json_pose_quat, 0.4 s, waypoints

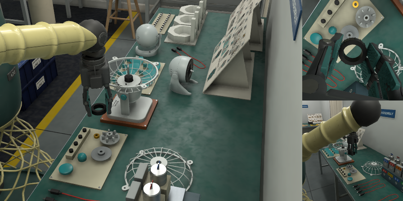R 562 -168 190, 0 0 -100, 94 34 0, 45. Base. Camera 858 -1042 844, -13 81 -57, 99 15 -1
{"arm": {"position": [0.562, -0.168, 0.190], "rotation": [0.002, 0.576, 0.818, -0.001], "gripper": 0.045}, "base": [0.000, 0.000, 0.000]}

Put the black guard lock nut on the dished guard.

{"arm": {"position": [0.573, -0.086, 0.237], "rotation": [0.001, 0.517, 0.856, 0.000], "gripper": 0.035}}
